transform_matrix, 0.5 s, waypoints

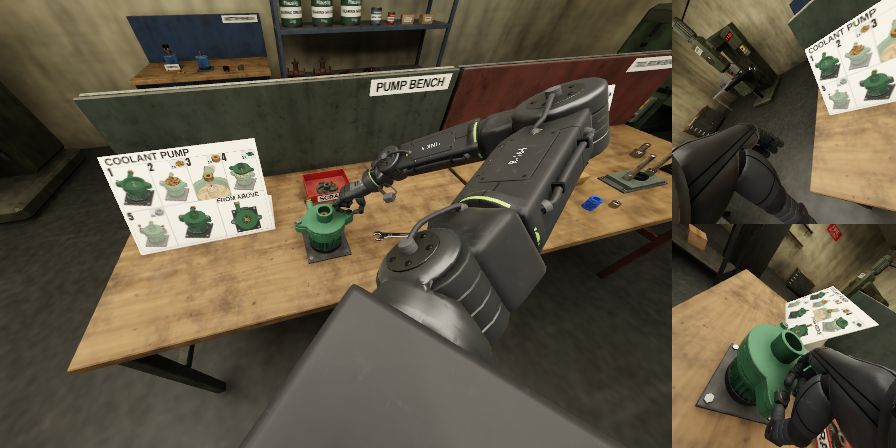R 339 -486 119, 6 3 -100, 87 49 7, 15, tips 14 20 90, 14 58 92, 5 36 62, -8 34 55, -18 33 49. L 559 103 305, 0 0 -100, -100 0 0, 81, tips 13 10 103, 18 -89 104, 3 -90 105, -11 -90 102, -24 -88 86. Base. Head -56 48. Camera 98 -66 598, 38 -56 -74, -83 -56 0
right matrix: -0.492 0.868 0.059 0.339 0.870 0.491 0.032 -0.486 -0.001 0.067 -0.998 0.119; gripper: 0.015; thumb: 0.014 0.020 0.090; index: 0.014 0.058 0.092; middle: 0.005 0.036 0.062; ring: -0.008 0.034 0.055; little: -0.018 0.033 0.049
left matrix: 0.000 -1.000 -0.002 0.559 -1.000 0.000 0.001 0.103 -0.001 0.002 -1.000 0.305; gripper: 0.081; thumb: 0.013 0.010 0.103; index: 0.018 -0.089 0.104; middle: 0.003 -0.090 0.105; ring: -0.011 -0.090 0.102; little: -0.024 -0.088 0.086
base: 0.000 0.000 0.000
head: -0.970 0.830

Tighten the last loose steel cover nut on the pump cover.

right matrix: -0.508 0.859 0.058 0.339 0.861 0.507 0.035 -0.487 0.001 0.067 -0.998 0.117; gripper: 0.008; thumb: 0.015 0.025 0.090; index: 0.014 0.053 0.092; little: -0.017 0.033 0.050
left matrix: 0.000 -1.000 -0.003 0.559 -1.000 0.000 0.002 0.102 -0.002 0.003 -1.000 0.305
head: -0.969 0.830
